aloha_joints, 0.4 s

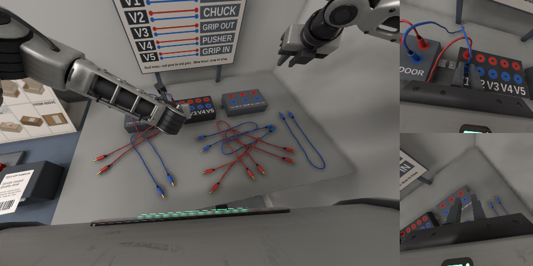R joints 98 64 -91 114 64 -80 -112, 509 -302 227, 55 -15 -82, -26 -97 0, 24. L joints 96 15 -129 114 30 -80 -51, 480 77 67, 77 11 -63, 14 -99 0, 12. Torso joints 421. Base. Head -3 57. Camera 109 -4 460, 54 -3 -84, -6 -100 0
[1.674, 0.261, -2.251, 1.982, 0.530, -1.391, -0.885, 0.11, 1.718, 1.115, -1.595, 1.997, 1.115, -1.396, -1.963, 0.21, 0.421, 0.000, 0.000, 0.000, -0.059, 1.001]

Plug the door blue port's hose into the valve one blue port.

[1.658, 0.257, -2.254, 1.972, 0.519, -1.394, -0.881, 0.00, 1.708, 1.117, -1.600, 2.000, 1.104, -1.386, -1.957, 0.21, 0.426, 0.000, 0.000, 0.000, -0.057, 0.998]
